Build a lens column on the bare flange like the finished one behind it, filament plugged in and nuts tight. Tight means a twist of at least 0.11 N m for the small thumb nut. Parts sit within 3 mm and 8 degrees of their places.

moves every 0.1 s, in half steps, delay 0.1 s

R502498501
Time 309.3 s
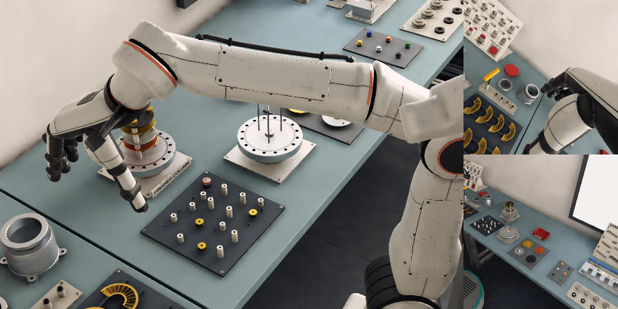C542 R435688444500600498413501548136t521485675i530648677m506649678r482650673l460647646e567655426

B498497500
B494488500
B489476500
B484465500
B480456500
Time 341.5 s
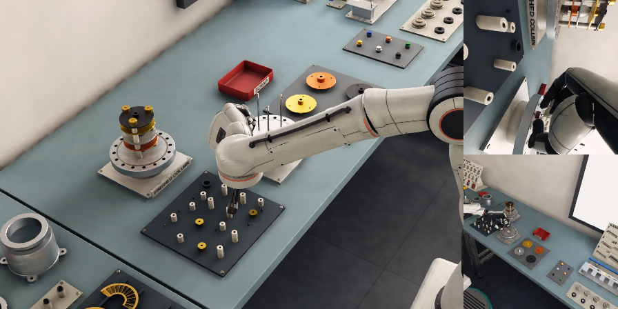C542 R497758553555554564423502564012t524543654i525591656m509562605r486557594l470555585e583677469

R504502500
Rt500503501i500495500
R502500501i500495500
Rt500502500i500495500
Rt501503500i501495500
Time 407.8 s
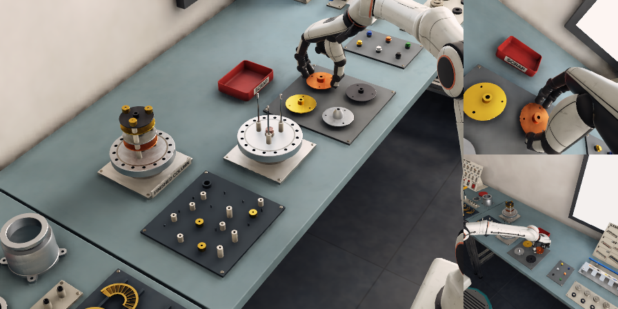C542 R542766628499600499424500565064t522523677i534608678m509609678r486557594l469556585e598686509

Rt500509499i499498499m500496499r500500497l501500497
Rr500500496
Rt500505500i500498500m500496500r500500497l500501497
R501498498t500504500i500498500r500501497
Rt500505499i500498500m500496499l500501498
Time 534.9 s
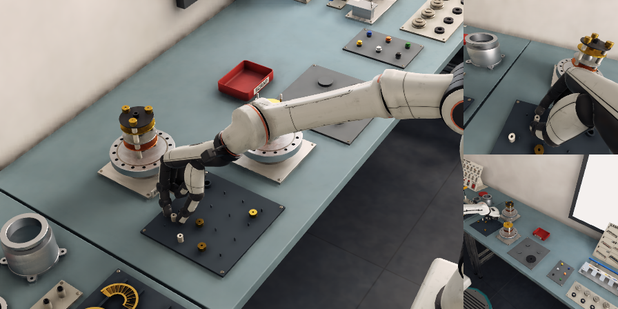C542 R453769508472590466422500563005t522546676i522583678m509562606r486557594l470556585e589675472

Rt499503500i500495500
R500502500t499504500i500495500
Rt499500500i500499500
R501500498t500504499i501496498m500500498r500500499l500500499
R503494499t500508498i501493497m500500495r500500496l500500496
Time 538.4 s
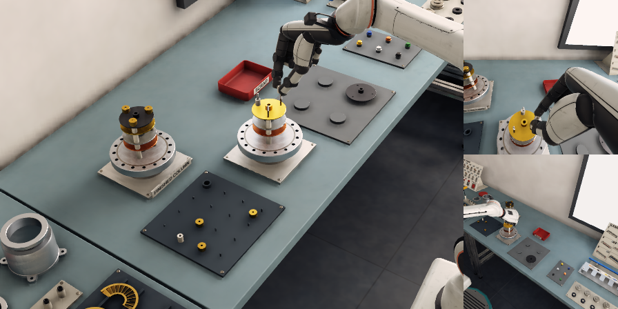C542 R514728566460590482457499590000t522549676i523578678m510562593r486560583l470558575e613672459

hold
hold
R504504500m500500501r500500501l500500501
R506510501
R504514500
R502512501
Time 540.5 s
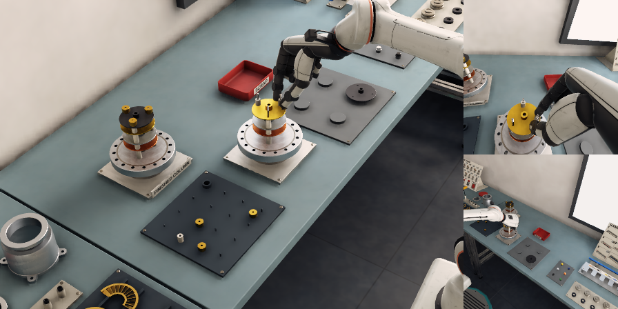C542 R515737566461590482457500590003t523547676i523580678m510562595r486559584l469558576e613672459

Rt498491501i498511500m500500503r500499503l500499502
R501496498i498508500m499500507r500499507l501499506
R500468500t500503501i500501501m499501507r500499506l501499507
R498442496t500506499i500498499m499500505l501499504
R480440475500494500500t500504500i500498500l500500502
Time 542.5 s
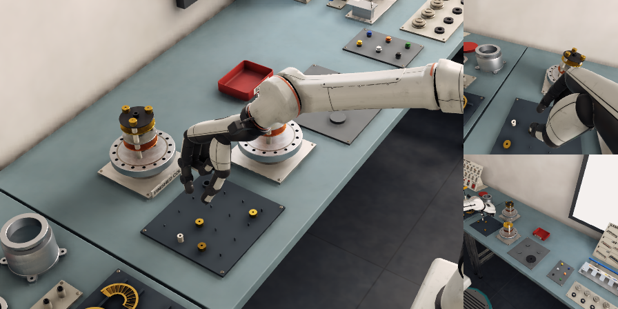C542 R466751502473591467423500563011t521544676i522589678m509562605r486557594l470556585e607672464

R462558453498488503500
R482552476498492503500
R497530494
R503510499
R503498502499500502500
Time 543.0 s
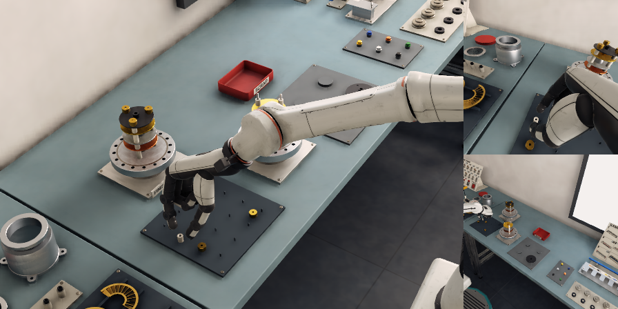C542 R459763493475590464418500557011t521543676i522590678m509562605r486557594l470556585e598673467

hold
R502500501500500500500
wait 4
R502496501
hold
hold
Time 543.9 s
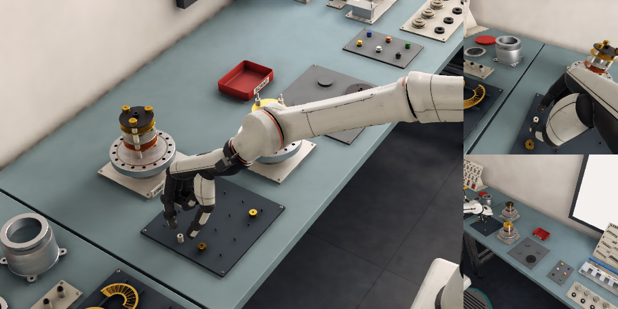C542 R459763493475590464417500556011t521543676i522590678m509562605r486557594l470556585e598673467

hold
R496512502
R492524502
R493528501
R497522501t500502500i500498500
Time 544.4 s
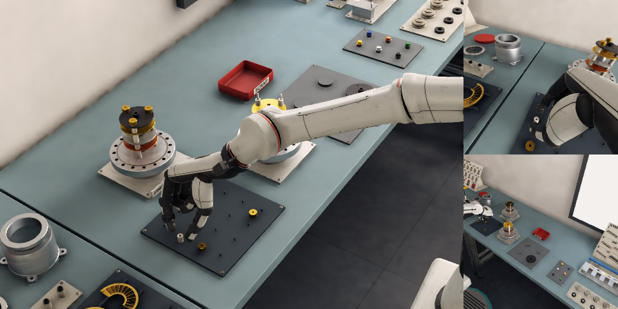C542 R458766493476590464417500556011t521543676i522590678m509562605r486557594l470556585e597673467

R502512501t500504500i500496500
Rt500504500i500496500
R503502499t500504500i500496500
Rt500504500i501496500
R502502501t500504500i501496500
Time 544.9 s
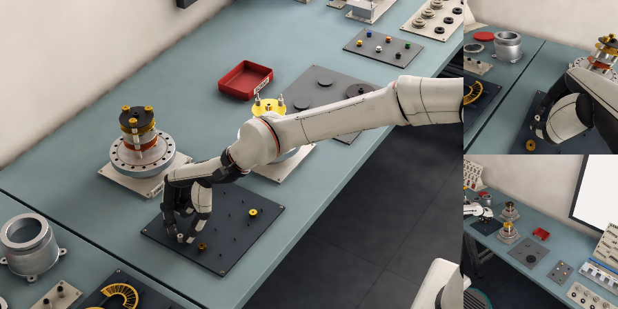C542 R458769493475590464417500556004t522548676i522585678m509562605r486557594l470556585e595673468

Rt499504500i500496500
Rt499504500i500496500
Rt499505500i500495500
Rt499503499i500498499
R503500499t499507498i501495498m500500497r500500497l500500498
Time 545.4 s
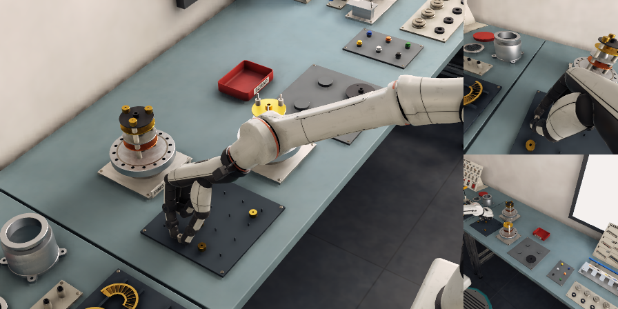C542 R458769493475590464417500556000t522551678i523580679m509562605r486557594l470556585e595673468

R503494499500502500500t500510496i502491496m500499495r500500496l501500496
R503474499500508500500m500500495r500500496
R506452501500518500500t501506498i501494498m500500495r500500496l501501496
R515446511502526501500t500505499i500496499m500500496r500500496l501501496
R521450519502532501500t500506498i500494498m500500496r500501496
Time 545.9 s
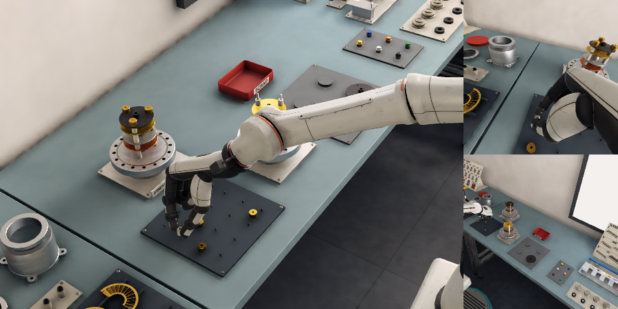C542 R459762494472590466423500564000t522552676i523580678m509562598r486557588l470556579e598673466

R530458528500536500500t501508498i501492498m500500496r500501496l500501497
R535462536501538498500t501509497i501491497m500500496r500501496l500501497
R537466540501536498500m500500496r499501496l500501497
R536468539501536498500m500500496l500501497
R536468539501538498500m500501497r499502498
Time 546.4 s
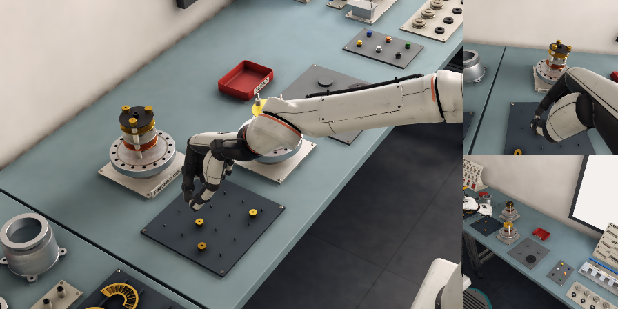C542 R467752503462590477448500586000t522552676i523579678m509563592r486558582l470558574e608672463

R537468540501538498500
R538470542501536498500
R538470542501536498500m500501499r500502499l500501499
R536472541501538498500
R533474539502538497500
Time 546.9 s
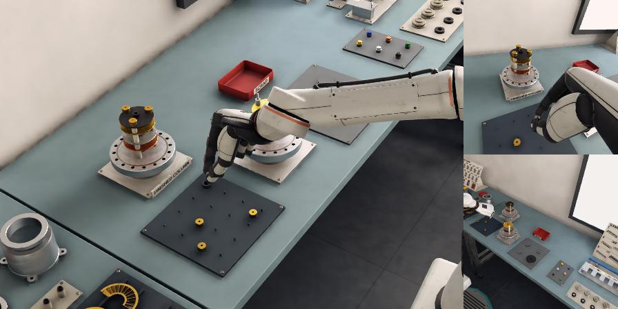C542 R478744515456589491481500598000t522552676i523579678m509564590r486561580l469559572e614672462

R534474538502538497500
R537472537501538498500
R537472537501538498500
R536472539499538497500
R533470539499536497500
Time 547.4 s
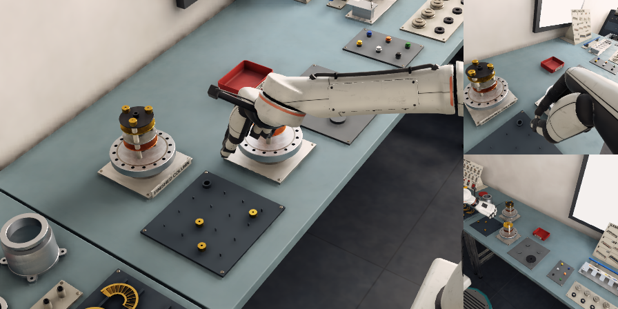C542 R488736525456590507516500599000t522552676i523579678m509565589r486561580l469560572e613672462

R533468539501536498500
R535470540501538498500
R537472540499538497500
R536472541499538497500
R532472541501538498500
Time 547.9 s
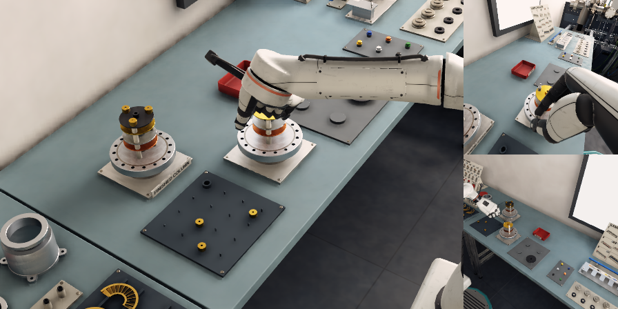C542 R498728536461590521548501588000t522552676i523579678m509565589r486561580l469560572e608672463

R530478540501538498500
R532482541499538497500
R535490540499538497500
R536496541501538498500t502509497
R530514533501534498500
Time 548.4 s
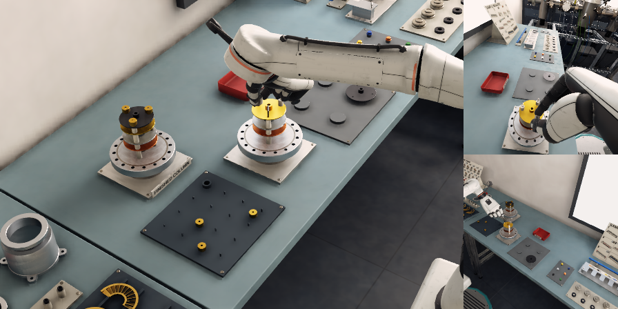C542 R507723546471590533575500566000t522552676i523579678m509565589r486561580l469560572e598673467

R518528522499528497500
R508524509499516497500
R504510505500506500500t501507498i501493498
R504500500500502500500i501494498
Rt501503499i500497499m500499501l501499501
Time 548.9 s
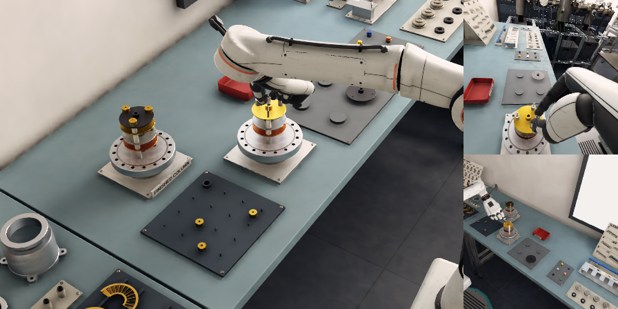C542 R511727550477590537585500553000t522552676i523580678m509565589r486561580l469560572e592674470

Rm500499503r500499502l501499502
Rm500499503r500499503l501499503
R500506500m500499503r500499503l501499503
R500514500
R501518498
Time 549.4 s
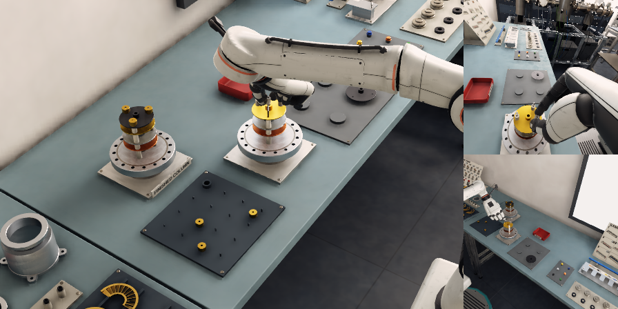C542 R510728550478590537585500553000t523551676i523580678m509563593r486560583l469558575e592674470

R501514498
R503508499
R503502499
hold
hold
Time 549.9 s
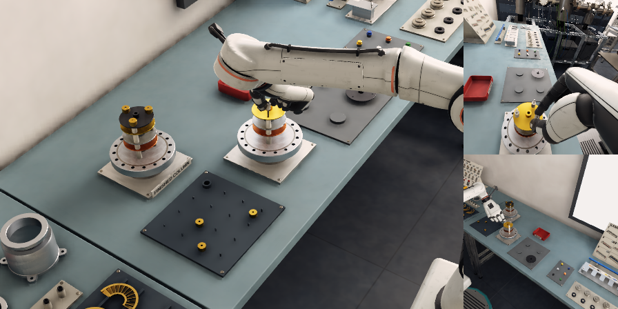C542 R510731550478590537585500553000t523551676i523580678m509563594r486560584l470558576e592674470

R503520499
R503540499t500503500i500497499m500500501r500500501
R503534499t500501500i500499500r500500501
R503512499t500499500i500501500m500500499r500500499
R503498499i500502500m500500499r500500499
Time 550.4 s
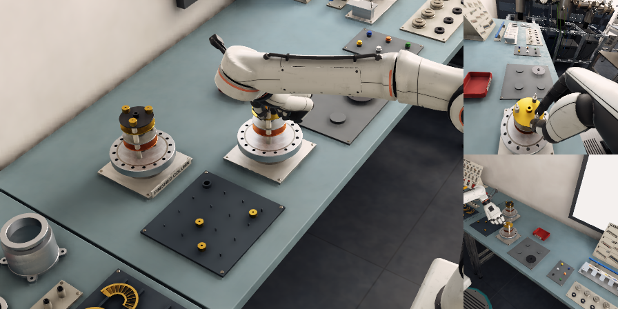C542 R511737550478590537585499552000t523551676i523580678m510563594r486560584l469558576e592674470

R504496500t499496500i499506500m500500501r500499501l500499501
Rt500495500i499506500
Rt499495500i499506500m500498504r500498504l500499502
Ri499504500m499499507r500498504l500500502
Rm499500508r500498504l500500502
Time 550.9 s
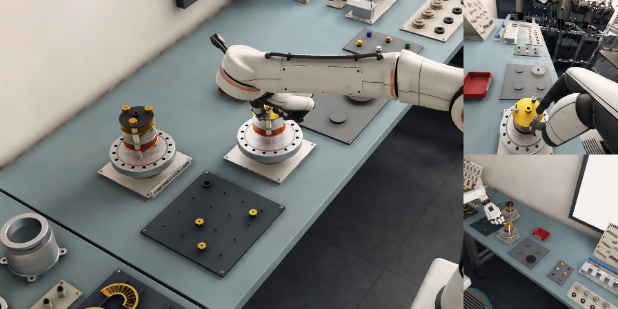C542 R511737549478590537585500553008t522545676i522587678m510561597r486558587l469557578e592674470

R500496500m499501505r500500503l500500502
R500478500m500500503r500500503l500500502
R500460500m500500502r500500503l500500502
R503448499r500500503l500500502
R504452500l501500502
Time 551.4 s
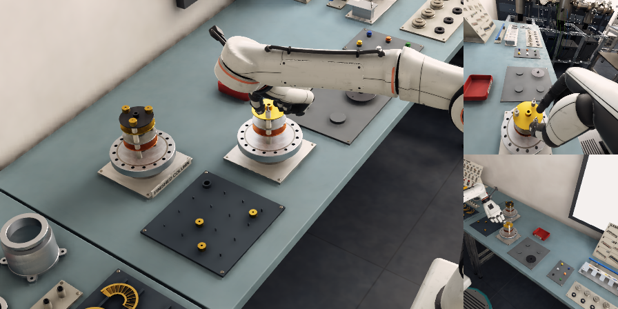C542 R511731549477590537585500553009t522545676i522589678m509562605r486557592l469557581e592674470

R503470502l501500502
hold
Rl500499502
hold
Rt499499500i500501500
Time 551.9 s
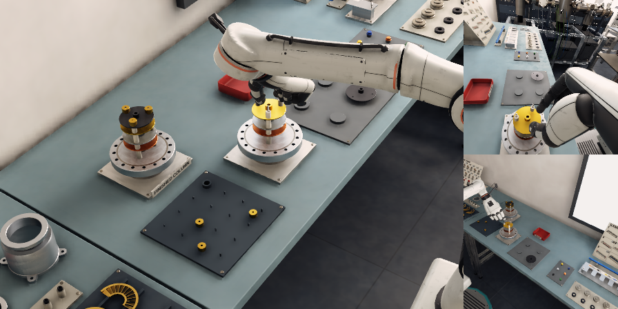C542 R511726550478590537585500553009t522544676i522589678m509562605r486557594l470556584e592674470

Rt499493502i500509502m500500506
Rt499475504i501524504m499502528
Rt500461502i504537502m497531558
Rt501452497i509543498m496571561
Rt501466495i508530496m501570536
Rt500481496i507518496m503545509
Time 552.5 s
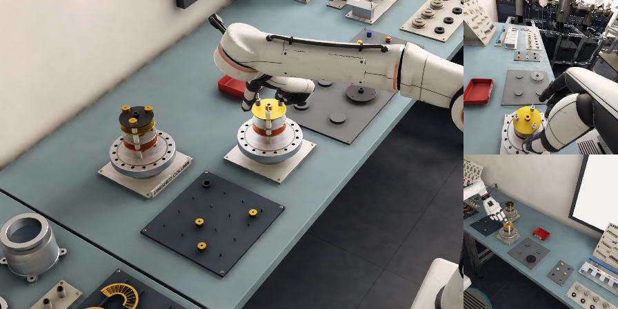C542 R511726550478590537585500553089t521503679i526631681m506596668r486557594l469556585e592674470

Rm503524501
hold
hold
R514478512498492499500t500510502i500493501m500490500
R529462530495482497500t500512502i500488501m500488500
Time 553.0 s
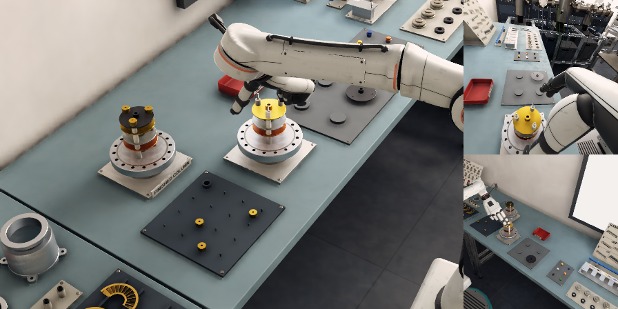C542 R511726550478590537585500553136t521484675i533649677m509649678r486557594l469556585e592674470

R550476549491472495500t500512501i500488500m500490499
R566502565491468492500t500511500i501490500m500490500
R572518568491466492500t500510500i500489500m500488500
R568524566492466493500t500510500i500488500m500488500
R566528565495466493500t500510500i500489500m500488500
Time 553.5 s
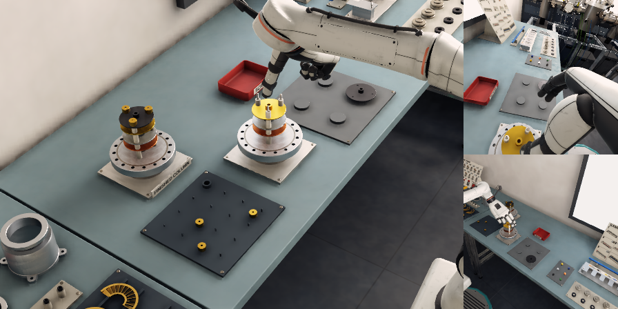C542 R522723562475594525571500570109t521502677i534631678m509632678r486557594l469556585e603672467

R565528567496466491500t500509500i500490500m500490500
R567532568495466488500t500508500i500495500m500495500
R566536565497468489500t500502500i500497500m500497500
R568540566497468489500t500502500
R569538565500468488500t500500499
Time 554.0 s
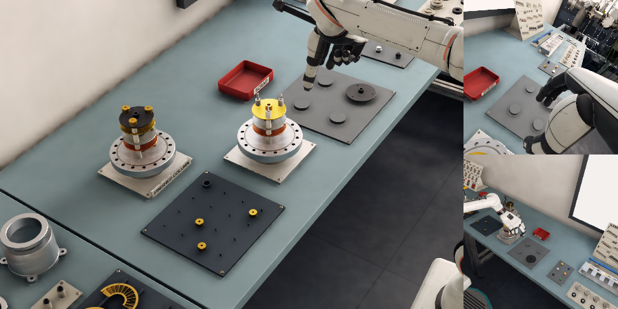C542 R540733583478597508541501591079t521516677i533616678m509616678r486557594l469556585e608672465

R571536566500466488500t500505499i500496499m500497499r500501497l501500498
R566532565500466488500t500500499i500499500m500499500r499500500l501500500
R565532567501466487500t500501500i500501500m500501500r500500501
R564534566502468488500l500500501
R560542564502466488500t500500501
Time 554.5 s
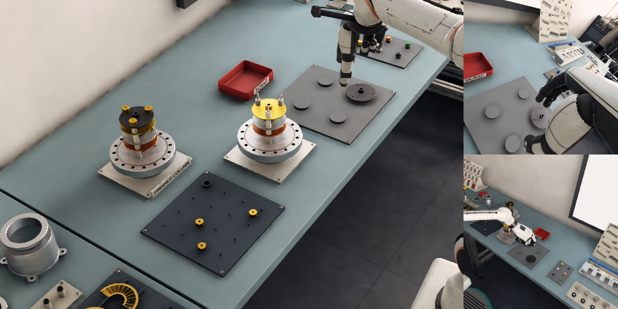C542 R558742601488599499510502600075t521518676i534614678m509614678r486557593l470555584e607672471

R553552560502468488500
R535556540503474490500
R519554520503480495500
R507534504504490498500
hold
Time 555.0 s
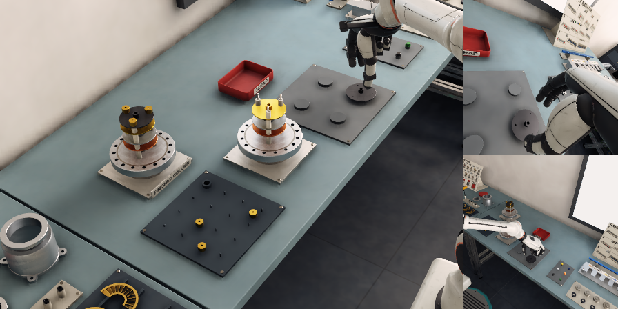C542 R569756614498600498482502598076t521518677i534615678m509615678r486557594l470555585e605674482

R499498497
hold
hold
hold
R499500497
R498500496
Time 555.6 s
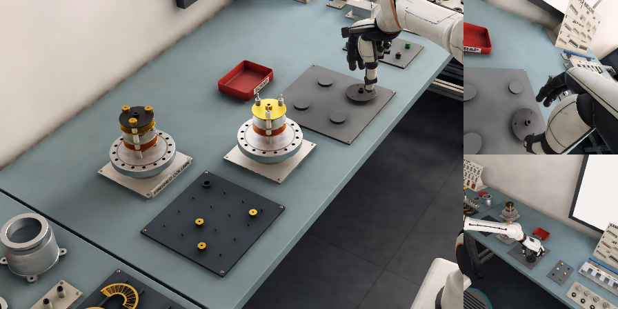C542 R569757615499600499482501598076t521518677i534615678m509615678r486557594l470555585e605674482

hold
hold
hold
R501520498500498500500
R499540497
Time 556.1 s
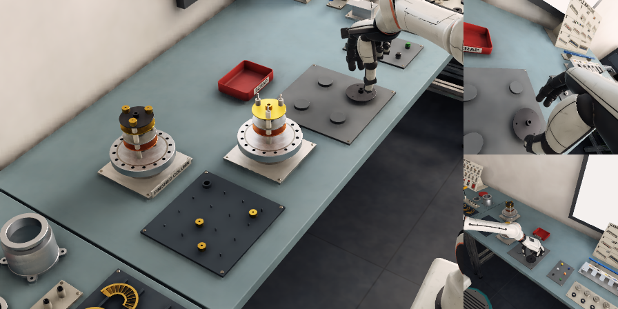C542 R568757614499600499482500598076t521518677i534615678m509615678r486557594l470555585e605674482

R499544497500498500500
R498532495t500503500i500497500m500497500
R500516496t500505500i500495500m500495500
R501506498i500495500m500495500
Rt500504500i500495500m500495500
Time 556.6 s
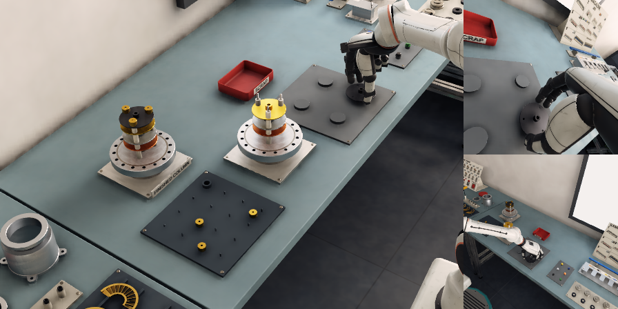C542 R568766614499600499480501598069t521521677i533611678m509612678r486557594l470555585e605675483

R501500498t500504500i500495500m500495500
Rt500499500i500495500m500495500
R501498498i500495500m500495500
Ri500495500m501500500
R503500499i500495500
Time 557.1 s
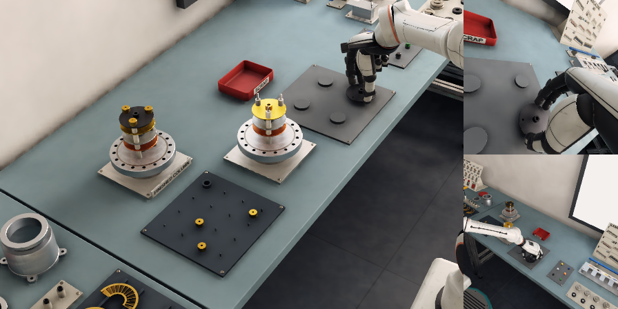C542 R568766614499600499480501598062t521522677i534604678m509605678r486557594l470555585e605675483

Ri500495500
R501500498i500495500
Ri500495500
Rt500507499i500497499m499497499
Rt501519497i499493498m499492498r500501497l500501497
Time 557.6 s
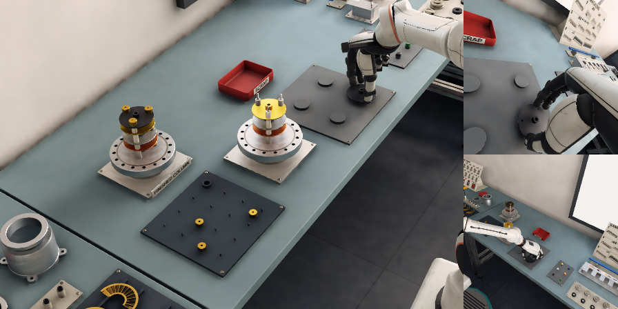C542 R569766614499600499480500598060t521521677i534598678m509607678r486557594l470555585e605675483

Rt502529495i498488497m499487497r500500496l501500496
Rt502528494i498487497m500489497r500500496l501501496
R499498497r499500496l501501496
R499494497r499500496
R499492497r500501496l500501497
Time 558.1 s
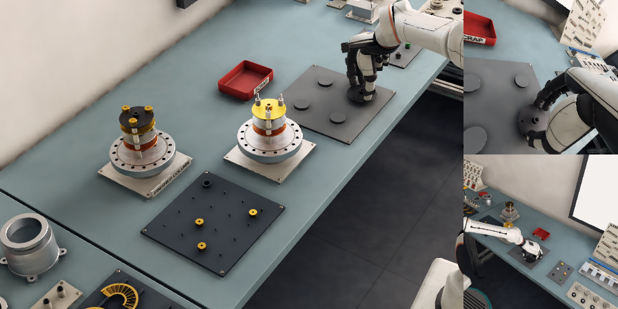C542 R568766614499600499480501598052t521527676i534598678m509603677r486557588l470557579e605675483

R498484499r500501496l500501497
R498462496500494500500
R491436488500488500500r500501496l500501497
R468422471500482500500
R444424452500478500500r500501497l500501497
